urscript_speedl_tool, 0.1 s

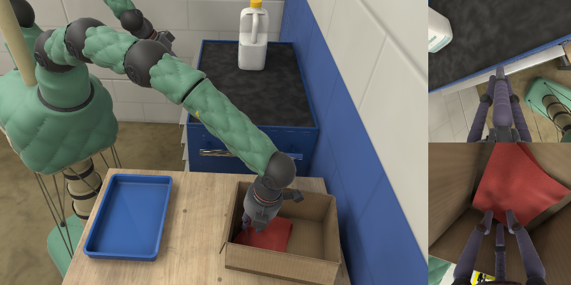R 104 722 482, -11 98 14, 73 17 -66, 29. L -123 611 1090, 61 79 8, 1 9 -100, 17. Camera 1677, 0 67 74, 100 0 0

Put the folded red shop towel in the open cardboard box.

speedl(in_tool([0.005, 0.005, -0.166, -0.24, 0.31, -0.06]), a=5) # right
rq_move(183) # right
speedl(in_tool([0.000, 0.000, 0.000, 0.00, 0.00, 0.00]), a=5) # left
rq_move(214) # left
